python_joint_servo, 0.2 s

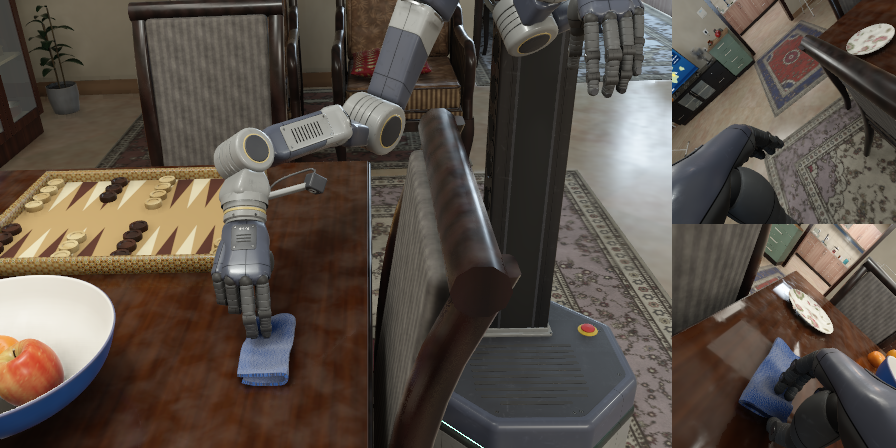R joints 50 39 -13 56 41 -62 -50, 563 -504 763, 13 1 -99, 99 7 13, 26, tips 15 27 124, 23 68 125, 6 68 125, -10 41 61, -21 40 56. L joints -84 72 48 100 -73 -96 -2, 424 -61 1057, 0 0 -100, -100 0 0, 96, tips 15 12 123, 21 -106 124, 4 -106 125, -13 -107 122, -28 -104 102. Torso joints 536. Camera 1323 -343 1316, -88 -6 -47, -4 100 -5
right.servo_j([0.865, 0.673, -0.231, 0.982, 0.714, -1.084, -0.873])
right.gripper.move(0.026)
right.move_thumb(0.015, 0.027, 0.124)
right.move_index(0.023, 0.068, 0.125)
right.move_middle(0.006, 0.068, 0.125)
right.move_ring(-0.010, 0.041, 0.061)
right.move_little(-0.021, 0.040, 0.056)
left.servo_j([-1.471, 1.260, 0.834, 1.737, -1.277, -1.675, -0.029])
left.gripper.move(0.096)
left.move_thumb(0.015, 0.012, 0.123)
left.move_index(0.021, -0.106, 0.124)
left.move_middle(0.004, -0.106, 0.125)
left.move_ring(-0.013, -0.107, 0.122)
left.move_little(-0.028, -0.104, 0.102)
torso.move(0.536)

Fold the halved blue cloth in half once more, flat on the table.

right.servo_j([0.888, 0.607, -0.186, 1.023, 0.830, -1.031, -0.992])
right.gripper.move(0.027)
right.move_thumb(0.015, 0.026, 0.124)
right.move_index(0.023, 0.069, 0.124)
right.move_middle(0.006, 0.069, 0.125)
right.move_ring(-0.010, 0.041, 0.063)
right.move_little(-0.021, 0.039, 0.058)
